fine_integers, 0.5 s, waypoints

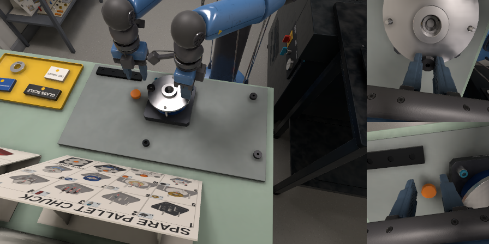R 442 -251 79, 0 0 -100, -18 98 0, 41. L 475 -68 103, 0 0 -100, -100 0 0, 22. Base. Camera 853 40 659, -44 -14 -89, -29 96 -1
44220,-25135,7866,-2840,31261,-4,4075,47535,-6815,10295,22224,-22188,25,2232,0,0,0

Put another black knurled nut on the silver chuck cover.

44229,-25111,7876,-2841,31263,-8,4075,47501,-6813,10156,8864,-30120,1,1018,6,3,1
